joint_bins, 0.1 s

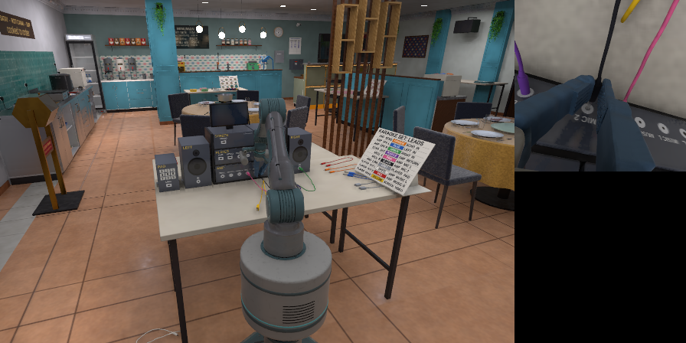R joints 5 38 87 6 40 -18, 702 -49 854, 25 4 -97, -15 99 0, 10. Torso joints 65. Base. Camera -931 313 1511, 91 -20 -36, -22 -98 -1

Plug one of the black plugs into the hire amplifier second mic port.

128 129 126 128 130 127 0 128 128 128 128
